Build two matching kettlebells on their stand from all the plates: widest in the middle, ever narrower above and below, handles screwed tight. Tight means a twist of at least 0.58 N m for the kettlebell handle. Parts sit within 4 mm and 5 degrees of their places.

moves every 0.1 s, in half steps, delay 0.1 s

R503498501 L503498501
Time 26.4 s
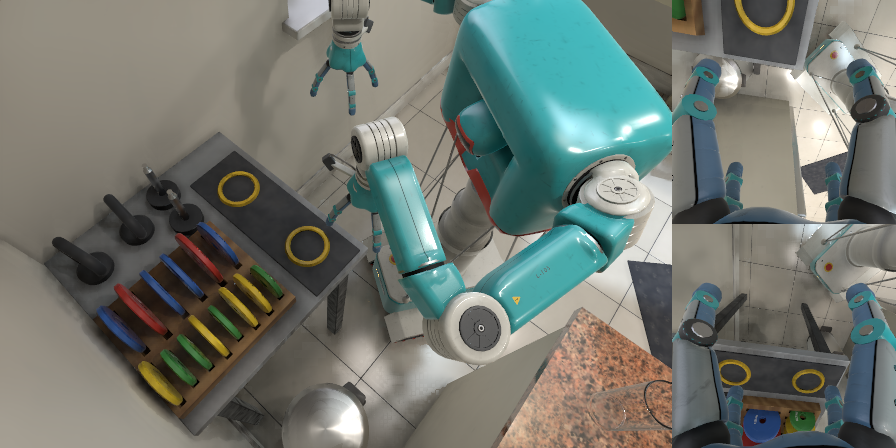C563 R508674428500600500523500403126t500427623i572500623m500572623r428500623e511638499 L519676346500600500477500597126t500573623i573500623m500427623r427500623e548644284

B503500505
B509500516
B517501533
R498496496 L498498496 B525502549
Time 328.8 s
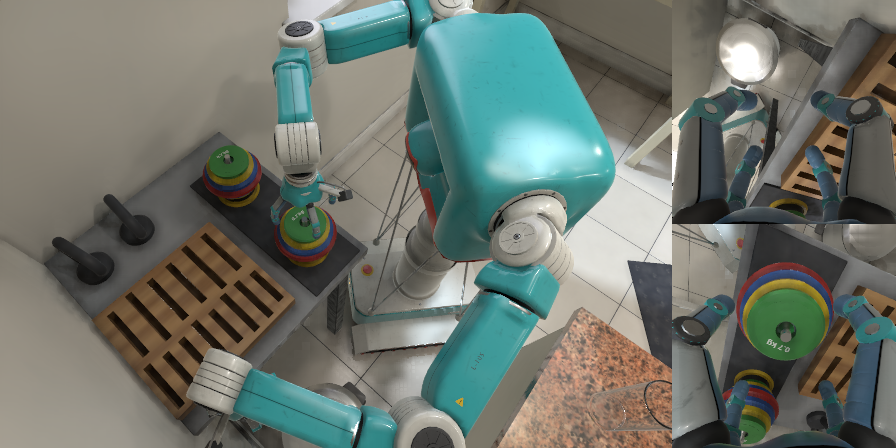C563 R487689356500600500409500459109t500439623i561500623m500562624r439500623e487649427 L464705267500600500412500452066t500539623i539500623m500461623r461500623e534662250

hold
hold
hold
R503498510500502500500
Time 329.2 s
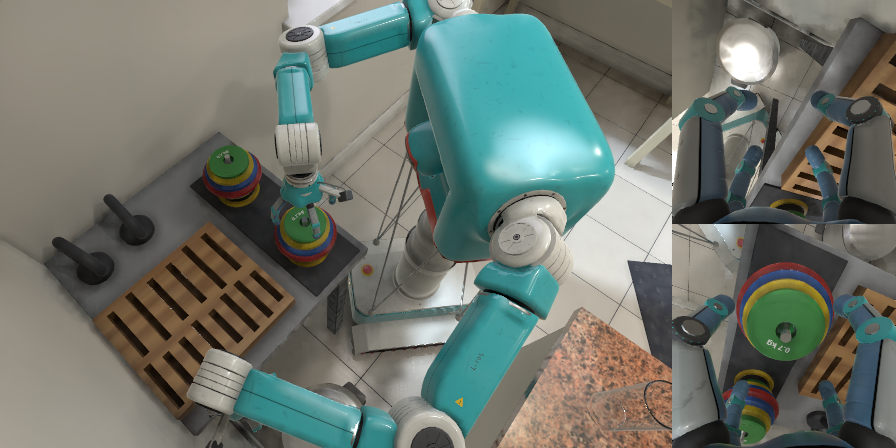C563 R487689356500600500409500459109t500439623i561500623m500562624r439500623e487650427 L464705267500600500412500452066t500539623i539500623m500461623r461500623e534662250

R505496522500504500500e494496523
R508496541500508500500e487482543
R511498558500510500500e483472561
R509500577500514500500
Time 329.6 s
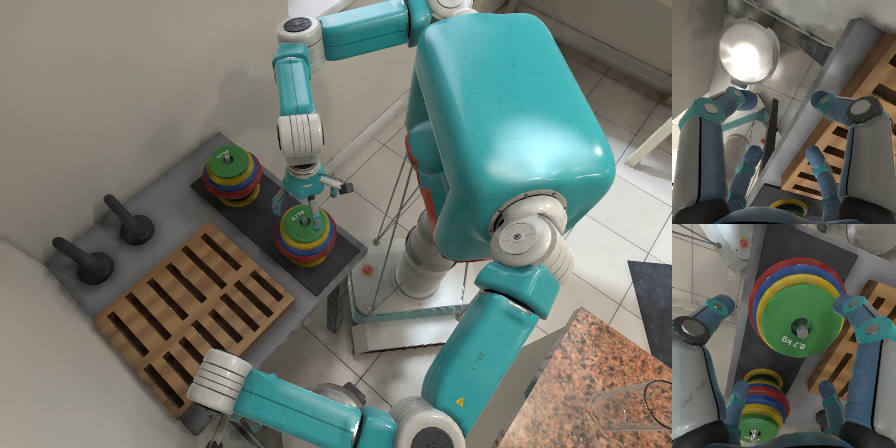C563 R488689363500600500407500463109t500439623i561500623m500562624r439500623e486648432 L464705267500600500412500452066t500539623i539500623m500461623r461500623e534662250

R510498590500518500500
R513498597500518500500
R516498598500518500500e504502596
R516498598502518499500
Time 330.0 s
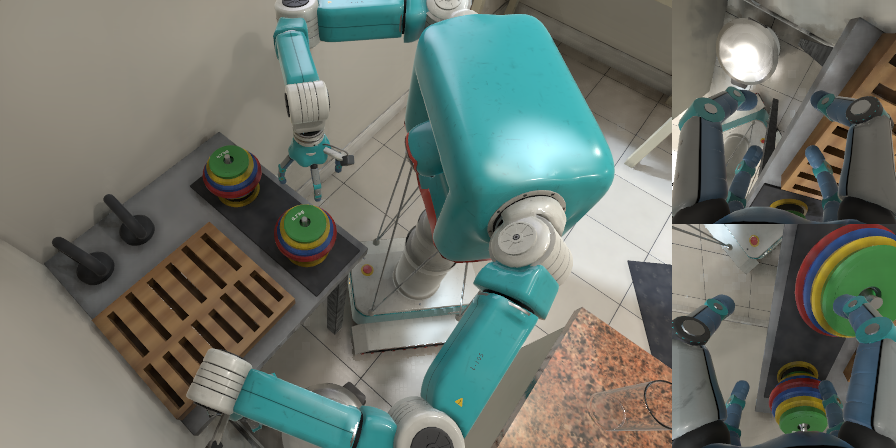C563 R490689382500600500403499475109t500439623i561500623m500562624r439500623e483648450 L464705267500600500412500452066t500539623i539500623m500461623r461500623e534663250

R514500599502518499500
R514506599502518499500
R514508599500520500500
R516518594500522500500
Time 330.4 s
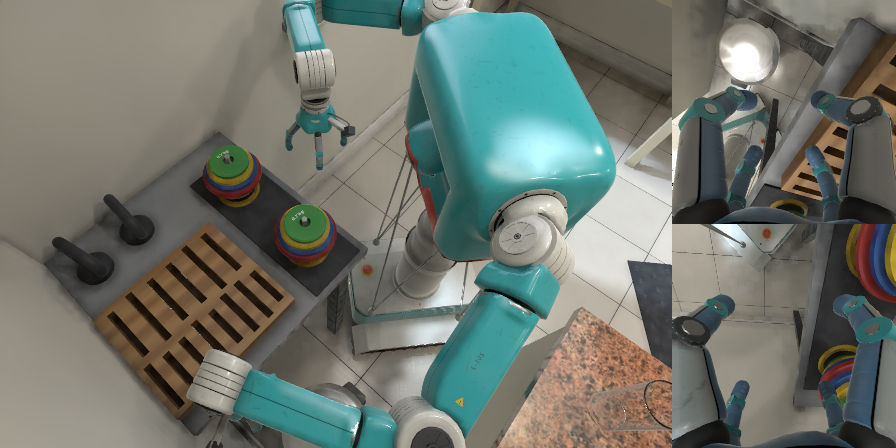C563 R493690404500600500401500489109t500439623i561500623m500562624r439500623e487648472 L464705267500600500412500452066t500539623i539500623m500461623r461500623e534662250

R516534589500524500500
R515548578502524499500
R514558572502526499500
R514568565500526500500
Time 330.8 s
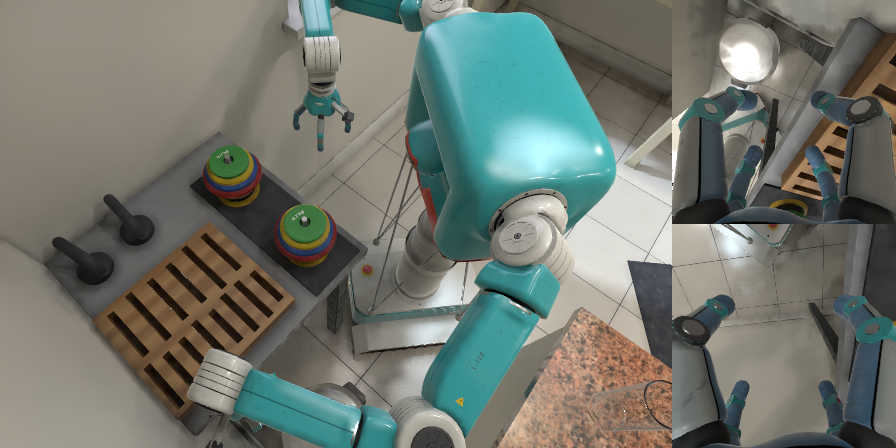C563 R496699423500600500400500507109t500439623i561500623m500562624r439500623e496652492 L464705267500600500412500452066t500539623i539500623m500461623r461500623e534662250

R516574560500526500500
R519576558500526500500e558538553
R521576557500526500500
R524576553500526500500
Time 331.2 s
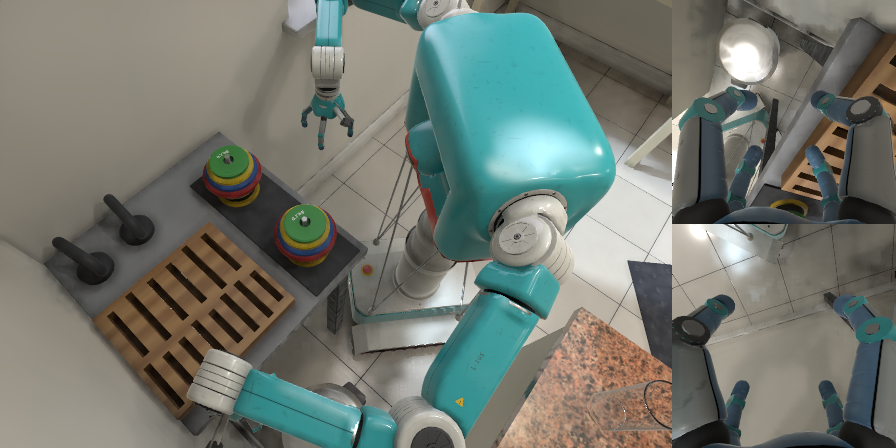C563 R500716436500600500404500527109t500439623i561500623m500562624r439500623e508659505 L464706267500600500412500452066t500539623i539500623m500461623r461500623e534662250

R528578548500526500500
R533580546500526500500
R537580544501524502500
R543576538501522502500
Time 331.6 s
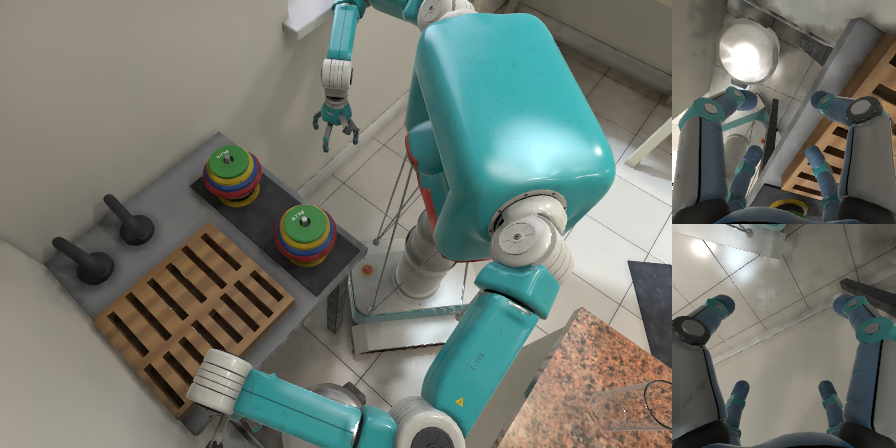C563 R506734446500600500411500545109t500439623i561500623m500562624r439500623e520665514 L464705267500600500412500452066t500539623i539500623m500461623r461500623e534662250

R548576531500522500500
R551576527500522500500
R552576525500520500500
R553576524500520500500
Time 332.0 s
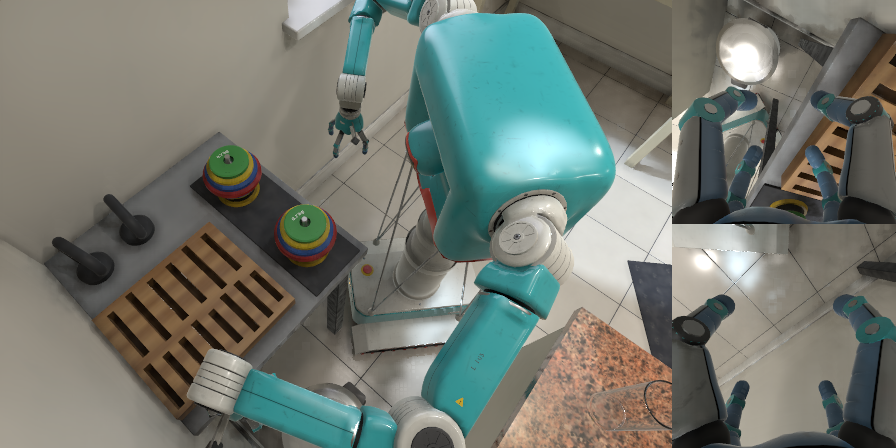C563 R516752453500600500419500559109t500439623i561500623m500562624r439500623e531672518 L464705267500600500412500452066t500539623i539500623m500461623r461500623e534662250

R556576524500520500500
R554574525498520501500e545528503
R552572525498520501500
R545564521501518502500
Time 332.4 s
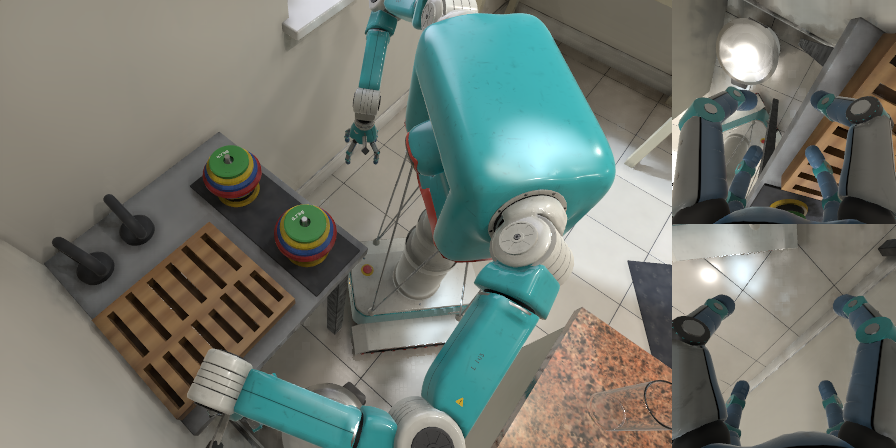C563 R528769459500600500429501571109t500439623i561500623m500562624r439500623e542679519 L464705267500600500412500452066t500539623i539500623m500461623r461500623e534662250

R539552518501514502500
R524534512500510500500
R515520508500506500500
hold
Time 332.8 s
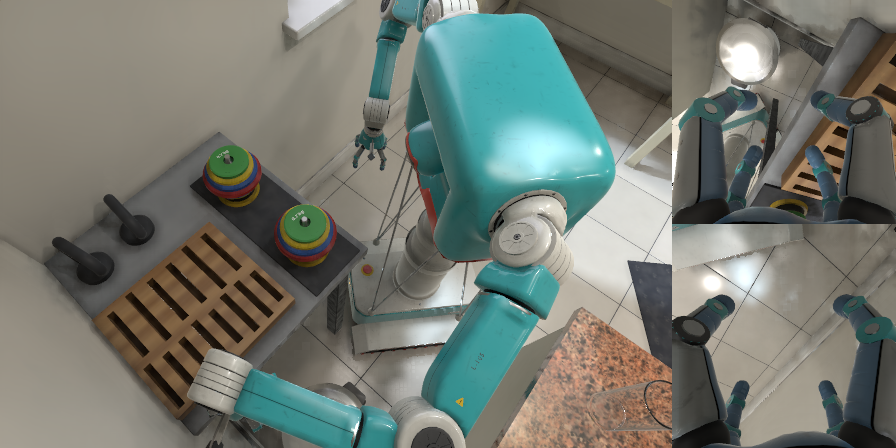C563 R535780462500600500437500577109t500439623i561500623m500562624r439500623e549684518 L464705267500600500412500452066t500539623i539500623m500461623r461500623e534662250

R503498501
hold
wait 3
R499498498
R497498499
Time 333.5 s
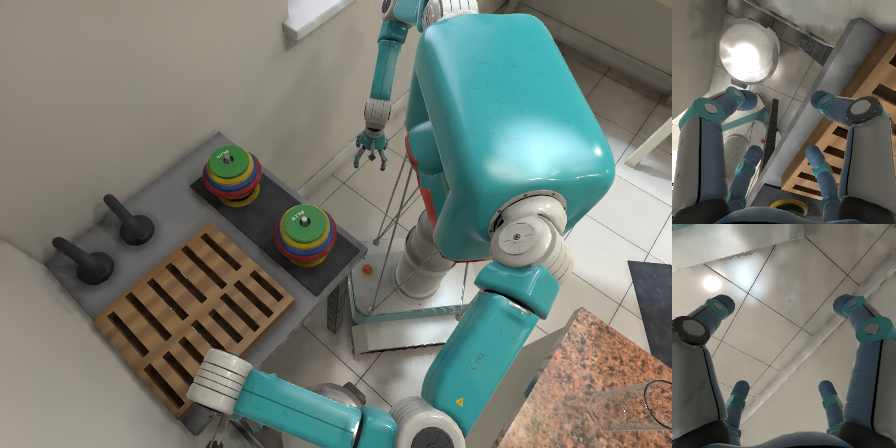C563 R536780462500600500437500578109t500439623i561500623m500562624r439500623e550684518 L464705267500600500412500452066t500539623i539500623m500461623r461500623e534662250

hold
hold
hold
R502492499 L502492499
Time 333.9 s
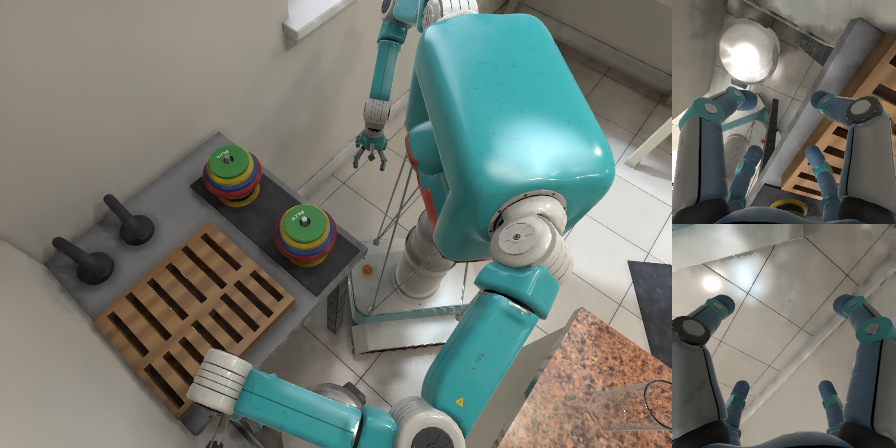C563 R535780462500600500437500578109t500439623i561500623m500562624r439500623e550685518 L464705267500600500412500452066t500539623i539500623m500461623r461500623e534662250

R500482500e525494500 L502480499e501476497
R500468500e544486497 L500466500e503454496
R503454501e550476496 L502452499e504442498
R502446499e546470498 L502444499e502440499
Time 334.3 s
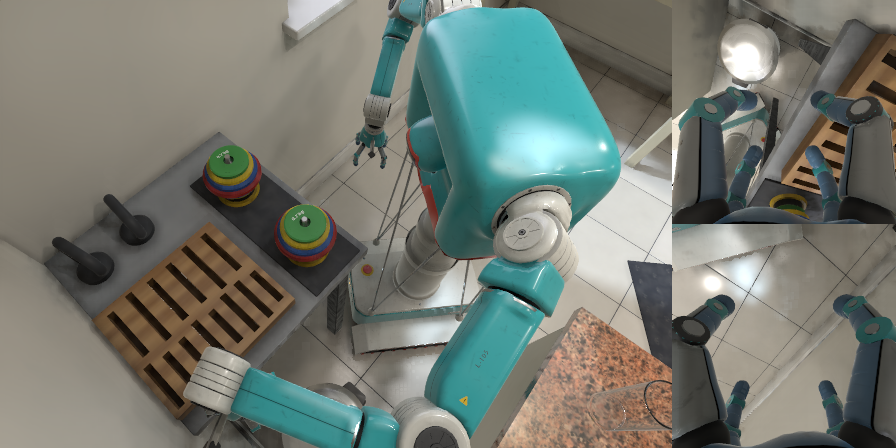C563 R535775462500600500437500578109t500439623i561500623m500562624r439500623e555683518 L464700267500600500412500452066t500539623i539500623m500461623r461500623e534657249

R500444500e541468496 L500442500e502442499
R500450500e534470495 L501450502e502446499
R503456501e528470494 L501456502e502452499
R502458499e528472492 L500458500e502454499
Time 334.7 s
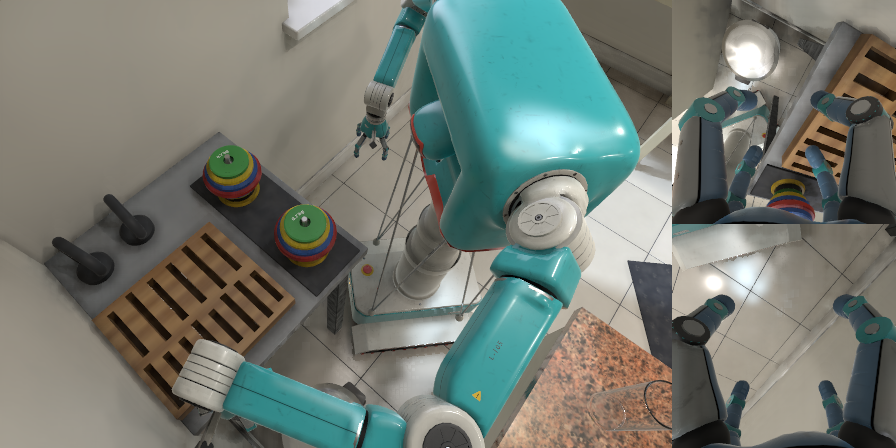C563 R535764462500600500437500578109t500439623i561500623m500562624r439500623e563676517 L464689267500600500412500452066t500539623i539500623m500461623r461500623e534645249

R500456500e529472491 L502456499e502454499
R500458500e530474488 L502458499e502454499
R503460501e534474487 L502460499e502454499
R503468501e535480481 L500468500e502456499
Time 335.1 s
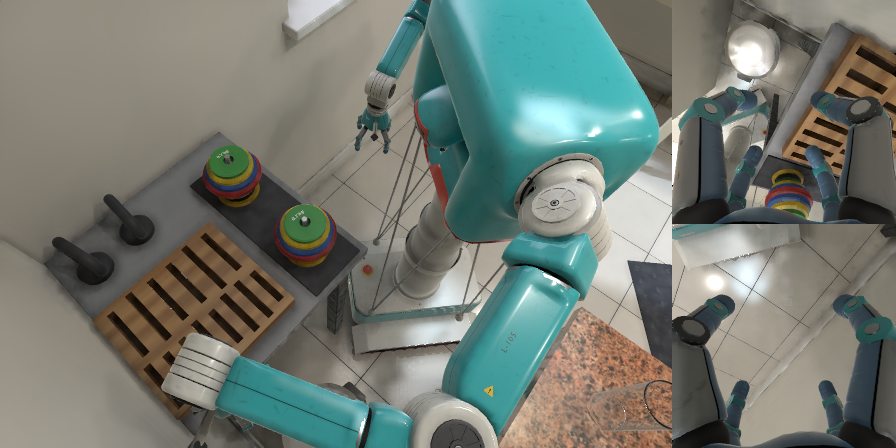C563 R535756462500600500437500578109t500439623i561500623m500562624r439500623e570670515 L464681267500600500412500452066t500539623i539500623m500461623r461500623e534634249

R500480500e535494481 L500480500
R500492500
hold
hold
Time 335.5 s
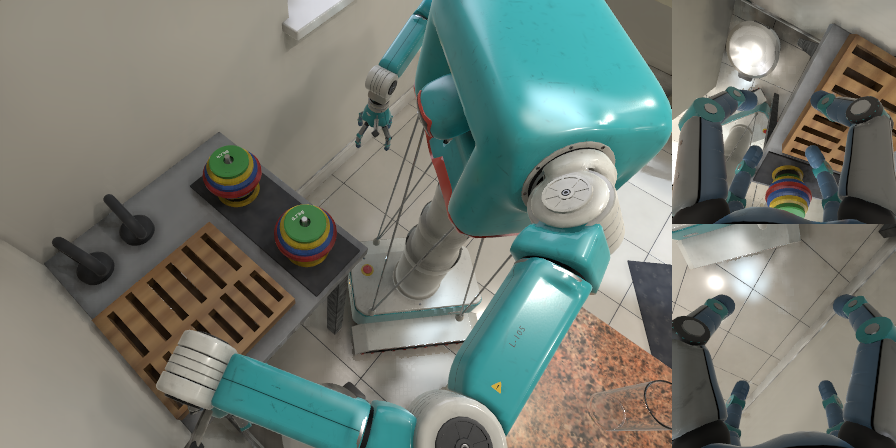C563 R535753462500600500437500578109t500439623i561500623m500562624r439500623e576668512 L464678267500600500412500452066t500539623i539500623m500461623r461500623e534628249

hold
hold
L503496501 B496500500
B484500500
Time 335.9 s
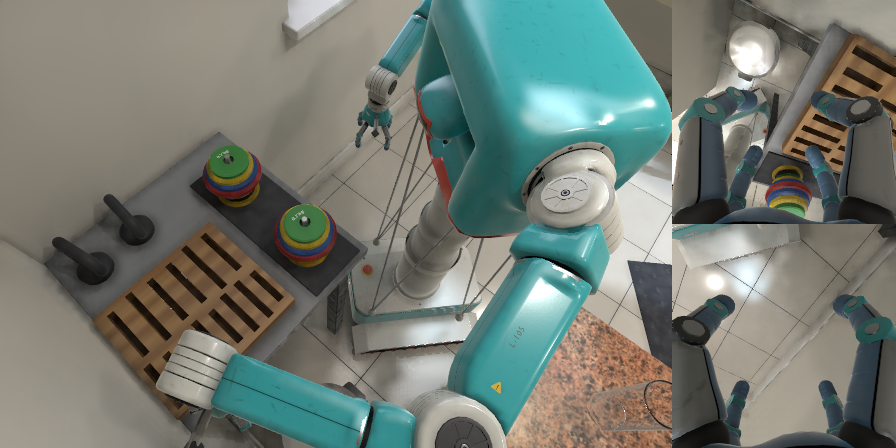C563 R535753462500600500437500578109t500439623i561500623m500562624r439500623e576668512 L464678267500600500412500452066t500539623i539500623m500461623r461500623e534628249

R504496500 B470500500
B458500500
B450500500
B445500500
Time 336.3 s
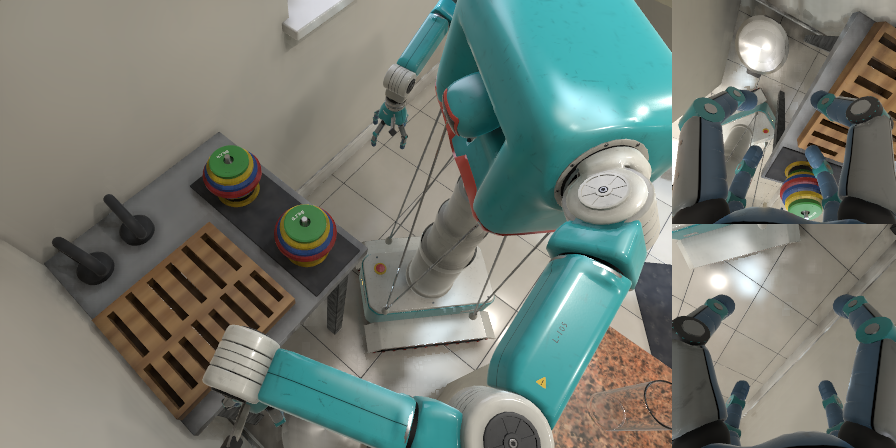C563 R550753464500600500437500578109t500439623i561500623m500562624r439500623e588668514 L479678269500600500412500452066t500539623i539500623m500461623r461500623e547628250

B444500499
B448500499
B456500499
B468500499
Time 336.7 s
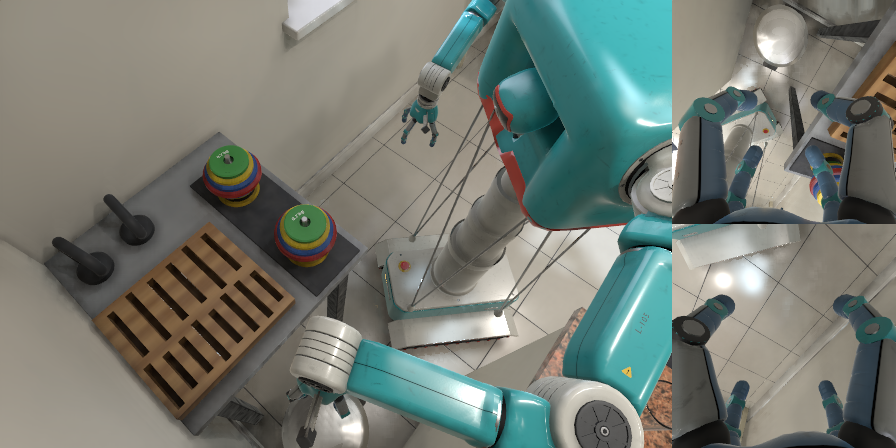C563 R573753466500600500437500578109t500439623i561500623m500562624r439500623e611668516 L502678271500600500412500452066t500539623i539500623m500461623r461500623e570628253

B483500499
B495500495
B499500483
B500500468
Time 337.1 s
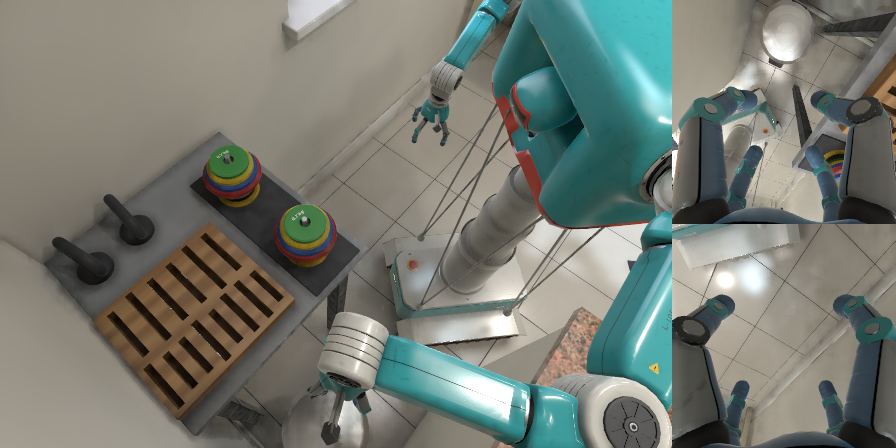C563 R580753467500600500438500578109t500439623i561500623m500562624r439500623e620668517 L506678273500600500412500453066t500539623i539500623m500461623r461500623e578628254

R505496502500502500500 L504494503 B500499455
L499496503 B501498445
B501497434
R501498502 B501497428
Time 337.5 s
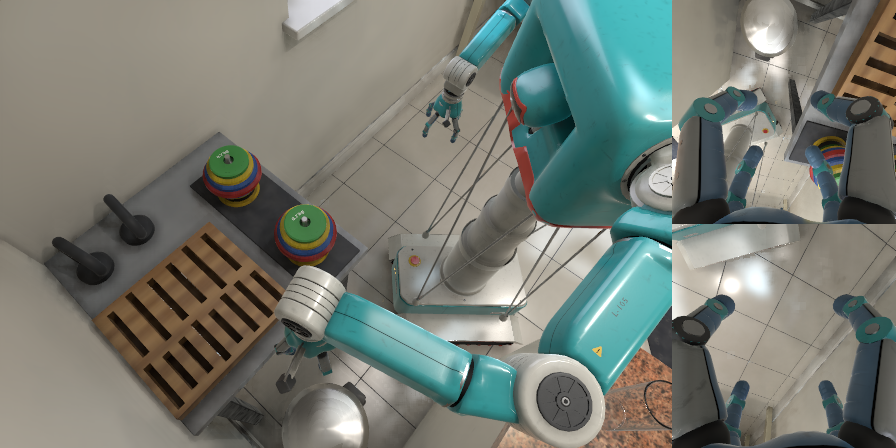C563 R591753472500600500450500586109t500439623i561500623m500562624r439500623e636668516 L492678290500600500406500466066t500539623i539500623m500461623r461500623e562629260

L502496499 B501495426
B501493430
B500491435
B499490442
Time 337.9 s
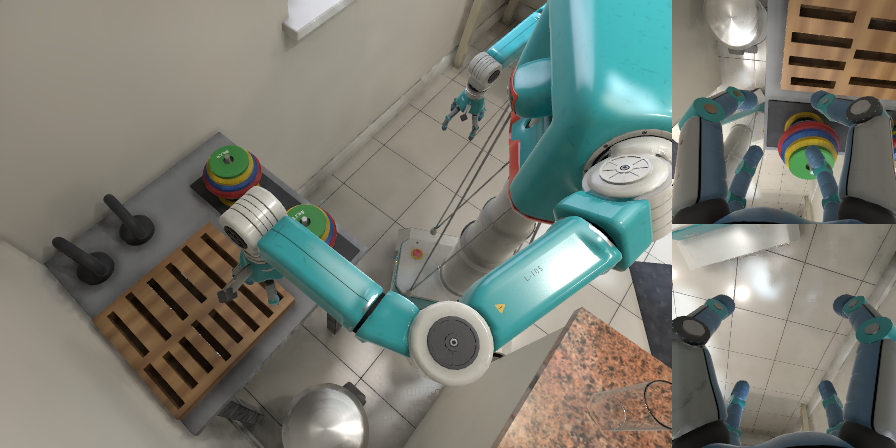C563 R609753476500600500469500595109t500439623i561500623m500562624r439500623e662668509 L473678319500600500401500486066t500539623i539500623m500461623r461500623e536629275

B499487455
B499486469
R498498501 B498485483
L501496497
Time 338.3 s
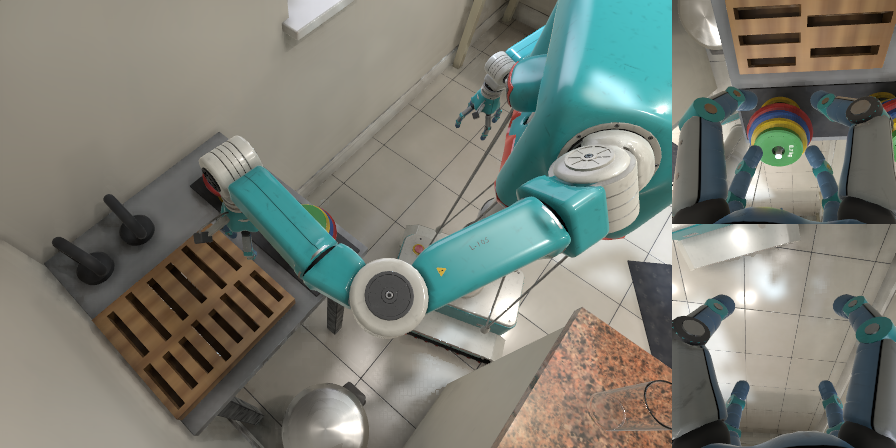C563 R620753476500600500481500598109t500439623i561500623m500562624r439500623e678668502 L465678337500600500400500499066t500539623i539500623m500461623r460500623e519629288

R501496497 L505494493
hold
L500498500
hold
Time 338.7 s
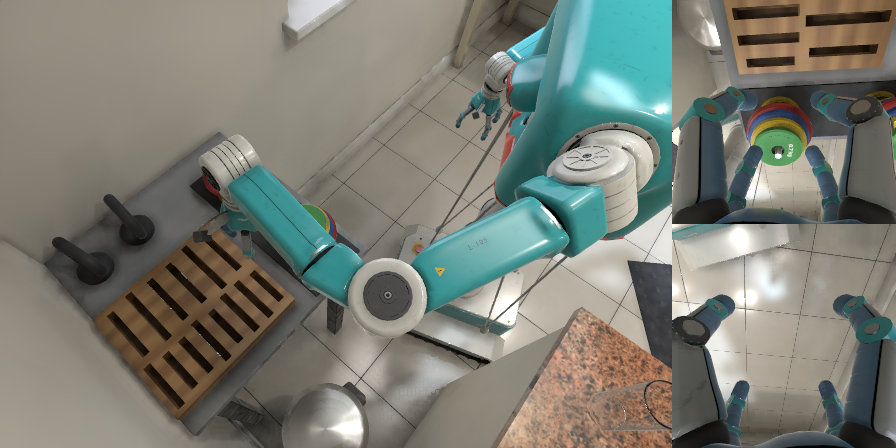C563 R619753476500600500482500598109t500439623i561500623m500562624r439500623e679668501 L465678337500600500400500499066t500539623i539500623m500461623r460500623e519628288

hold
hold
B502500500
R500498500 B508500501
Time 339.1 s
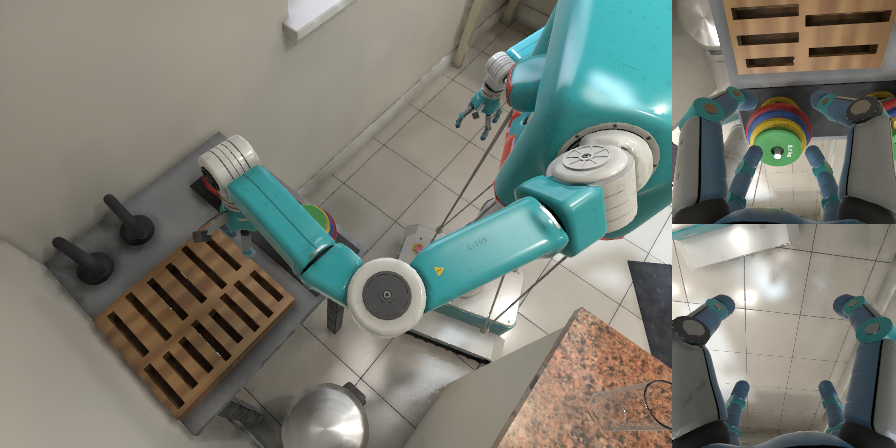C563 R619753476500600500482500598109t500439623i561500623m500562624r439500623e679668501 L464678337500600500400500499066t500539623i539500623m500461623r460500623e519628288

B515500502
B525500505
L500498500 B536500512
B544501514
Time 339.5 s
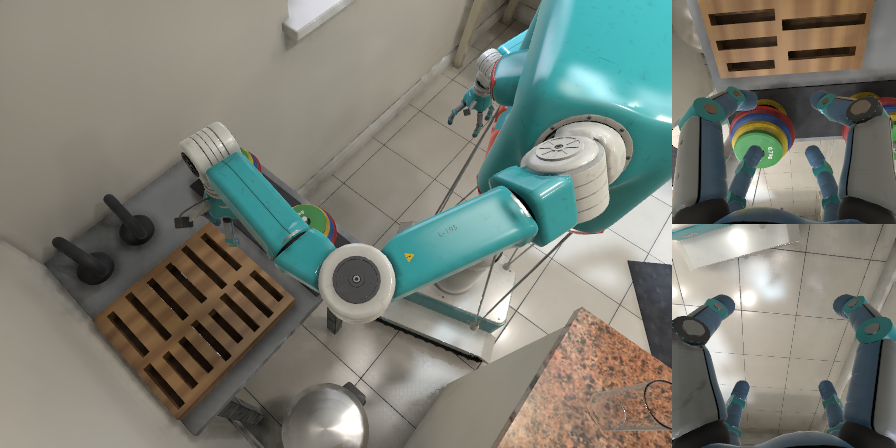C563 R612753480500600500483500599109t500439623i561500623m500562624r439500623e673668503 L455678344500600500400500501066t500539623i539500623m500460623r460500623e509628293

B552502516
B558502516
B563503514
B567504513
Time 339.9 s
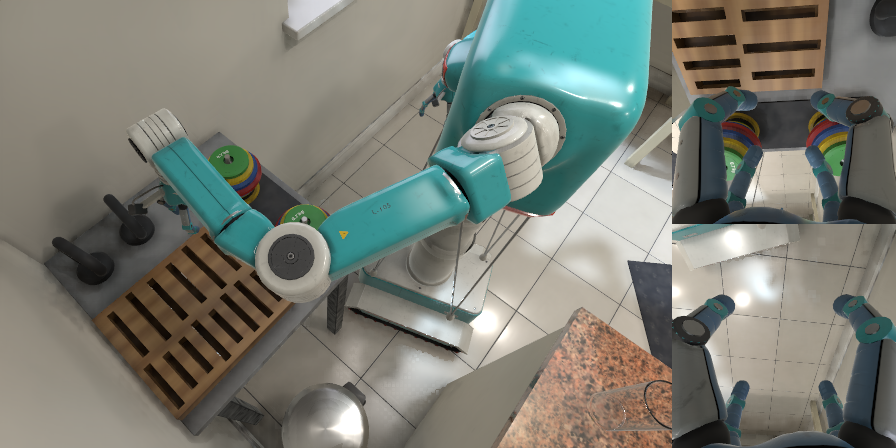C563 R588753489500600500482500598109t500439623i561500623m500562624r439500623e651668512 L433678350500600500400500499066t500539623i539500623m500460623r460500623e490629300

B569504509
B567504505
B566504503
B561504499
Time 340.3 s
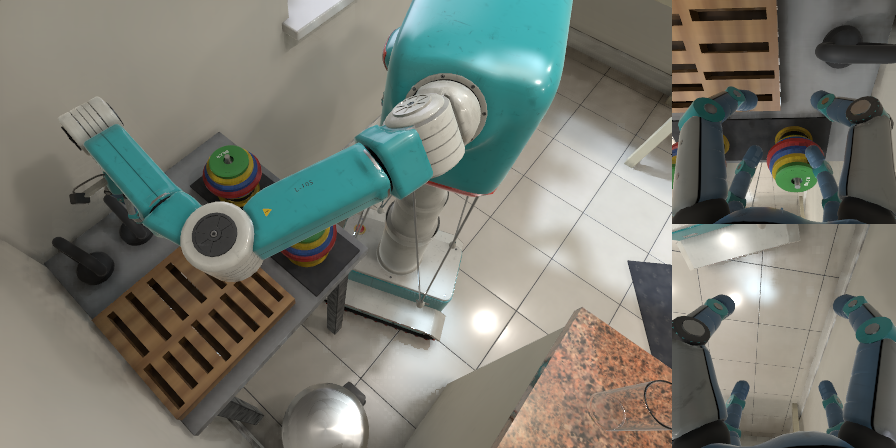C563 R557753499500600500478500598109t500439623i561500623m500562624r439500623e620668525 L408678355500600500400500495066t500539623i539500623m500460623r460500623e466629308

B556504496
B548504495
B541504493
B531504491
